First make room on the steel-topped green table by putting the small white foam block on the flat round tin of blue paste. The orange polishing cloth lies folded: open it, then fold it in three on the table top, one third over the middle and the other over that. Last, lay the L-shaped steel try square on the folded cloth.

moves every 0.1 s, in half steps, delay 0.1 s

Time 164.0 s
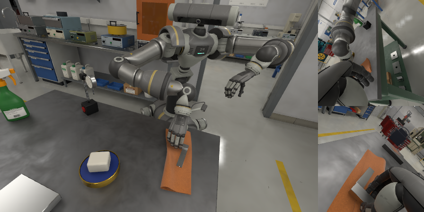C532 R531604357500600496471497404015t514525604i517553606m504552605r490551602l476549592e465551413 L594572404502598483599501516048t512491605i518430605m503430606r490430602l477428592e674529466

hold
R500496500
hold
hold
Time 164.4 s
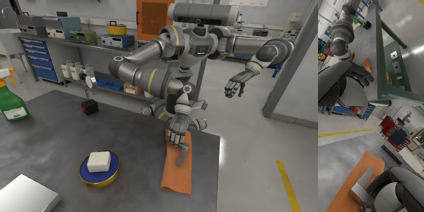C532 R531603357500600496471496404015t513525604i517553606m504552605r490551602l476549592e465551413 L594572404502598483599501516048t512491605i518430605m503430606r490430602l477428592e674528466

R493480502 L482506490500502500500
R481464507500502500500 L462510477498504499500
R454470516500504500500 L442514466497506500500
R432488526500506500500 L432518460497508500500e448508441
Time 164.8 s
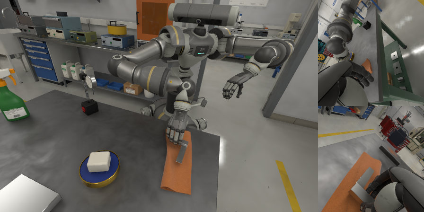C532 R529599358500600496470496405015t513525604i517553606m504552605r490551602l476549592e463549414 L590573402502598482599500514048t512491605i518430605m503430606r490430602l477428592e671529462

R421498530500508500500 L424520453497510500500e437508438
R420500528500508500500 L421520450497510500500e430512440
R421500530502508501500t498518494 L420520452496510499500e427516444
R421498530500508500500 L419520453494510500500e424518447
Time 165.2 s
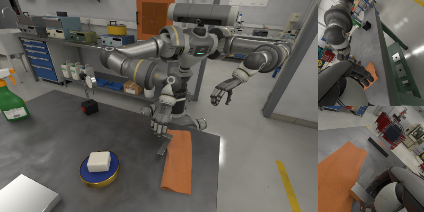C532 R513598364500600496465496406015t513525604i517553606m504552605r490551602l476549592e451543426 L574577392501598481600501507048t512491605i518430605m503430606r490430602l477428592e657531449

R421500530500506500500 L420520452496510502500e420520452
R418500530500506500500 L420522452497510500500e415522458
R420498528500508500500 L423522454496508499500e414522465
R421500530500508500500 L425524459496508502500e416522472
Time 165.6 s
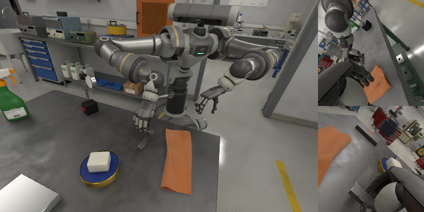C532 R495598370499600496460496408015t512525604i517552606m504552605r490551602l476549592e442536440 L556582381499598478600501499048t512491605i518430605m503430606r490430602l477428592e639536438

R427504529500506500500 L431528464496506502500
R437510524500506500500 L437532469497506500500
R458520514 L445536478
R482528506 L452540485
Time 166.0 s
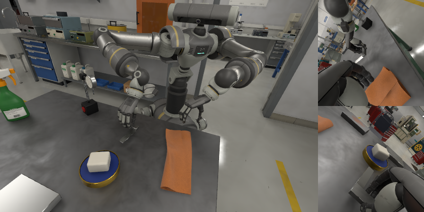C532 R479599377499600497455497411015t512525604i517552606m504552605r490551602l476549592e438528453 L540588373497597476600501494048t512491605i518430605m503430606r490430602l477428592e620541433

R496530502 L461538490
R500526500 L468532494
R500514500 L483518498
R500504500
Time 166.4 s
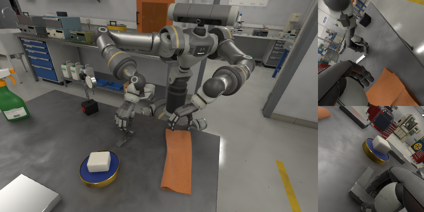C532 R477606377499600497455497411015t512525604i517552606m504552605r490551602l476549592e438528452 L531596370497597476600501494048t512491605i518430605m503430606r490430602l477428592e609547432

hold
hold
hold
L500500500t500505500i500494499m500497499r500499500
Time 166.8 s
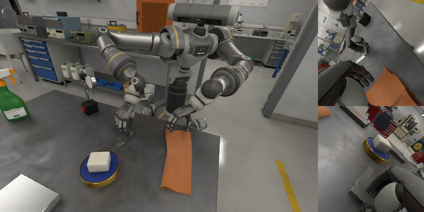C532 R476606377499600497455497411015t512525604i517552606m504552605r490551602l476549592e438528452 L530597371497597476600501494048t512491605i518430605m503430606r490430602l477428592e609547432

Ri500490497r500495498 Lt500518499i500480496m500486498r500492499l500497499
Lt500530492i500471491m500475494r500482498l499487495
Lt500533486i500467486m500469490r500472493l498478489
Lt499523487i500478488m500472488r500472490l497472481
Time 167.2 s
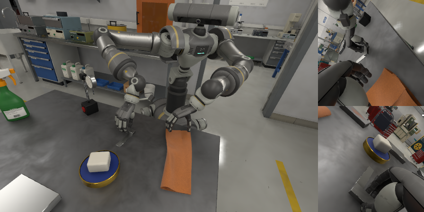C532 R477606377499600497455497411015t512525604i518552606m504552605r489551602l476549592e438528452 L530597371497597476600501494080t512507604i518412602m503418604r490422602l477424591e609547432

Lt500512491m500483491r500476487l499480484
Lm500492495r500486491
Lt501502497i500499499m500497498l500496494
Lt501499500i500503502m500502502r500502502l501502503
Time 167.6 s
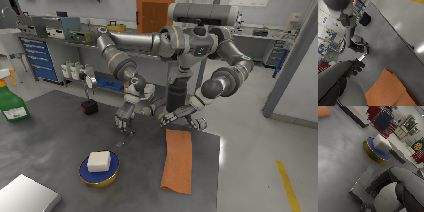C532 R477606377499600497455497411015t512525604i518552606m504552605r489551602l476549592e438528452 L530597371497597476600501494081t512531590i518390590m503391592r490391589l475397572e609547432

L500508503t500495504i500506505m500506505r500507506l502506506
L499514504t500492507i500509507m500510507r500510508l502508508
L499516504t500489508i500511508m500511508r500511508l501504504
L499516504i500506504m500505504r500505504l500504503
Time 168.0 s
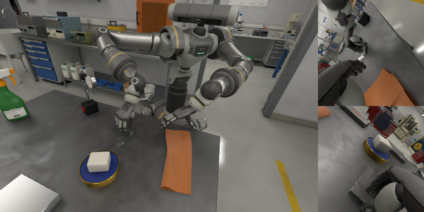C532 R477606377499600497455497411015t512525604i518552606m504552605r489551602l476549592e438528452 L530599371497597476600501494081t513527593i518396595m503395596r490396593l476402577e609548433

L499518504498500499500t500494503i500505503m500505503r500504503l500503503
L500518503t500501500m500502500r500502501
L500516506t500501499i500505502m500504501
L500516506t500503498i500501501m500501501e500518503
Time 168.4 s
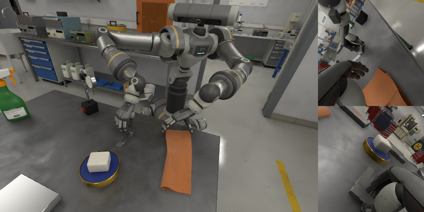C532 R477606377499600497455497411015t512525604i518552606m504552605r489551602l476549592e438528452 L530602372498597475600501494081t513518599i518403600m503403601r490403598l476405581e609550433

L499516504t500498501
L500514503m500499500
L500508503t500491504i500503501m500502500
Lt500499500i500500499m501500500
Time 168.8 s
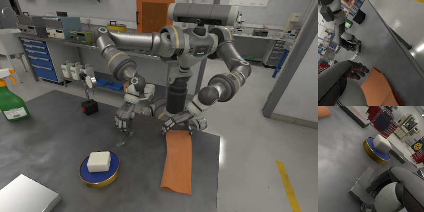C532 R476606377499600497455497411015t512525604i518552606m504552605r489551602l476549592e438528452 L530606373498597475600501494081t513519599i518404601m503404602r490403599l477406582e609553434

L500500500i500499500m500499500
Lt500503499m500499500
Lt500501500
Li500501500
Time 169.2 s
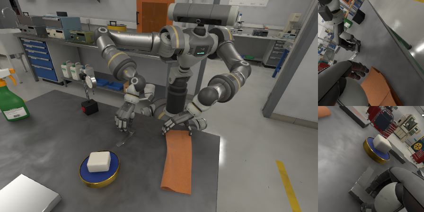C532 R476606377499600497455497411015t512525604i518552606m504552605r489551602l476549592e438528452 L530606373498597475600501494081t513517599i518404601m503404602r490403599l477406582e609554434

L500502500
L499506502
L499508502
hold
hold
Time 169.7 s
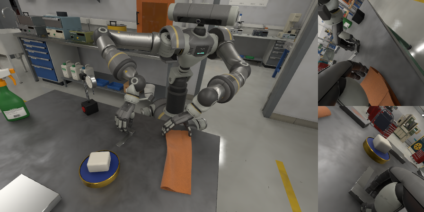C532 R476606377499600497455497411015t512525604i518552606m504552605r489551602l476549592e438528452 L530607373498597475600501494081t513517600i518405601m503404602r490403599l477406582e609554434

Rm499496498r501495498
hold
Lt500497502i500503502m500503502r500503502l500507505
L503498500t500495503i500504503m500505503r500505503
L506498500500500503500i500505503m500505503r500505503
L507496498502500504500t500494503i500506503m500505502r500506502
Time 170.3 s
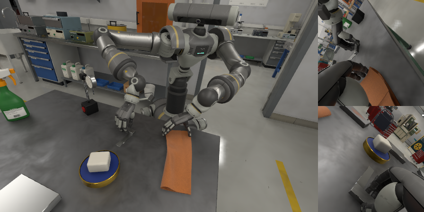C532 R477606377499600497455497411015t512525604i518552606m503552605r490551602l476549592e438528452 L530607373498597475600501494081t513515601i518406602m503406603r490406600l477411585e609554434

L508496499500500506500t500495502i500504501m500501500r500506501l500502501
L507496501501500508500t500489503i500506502m500502500r500506500l500502501
L507496501501500508500t500484503i500507502m500504500l500502501
L506498500500500506500t500484503i500506501m500504501r500502500
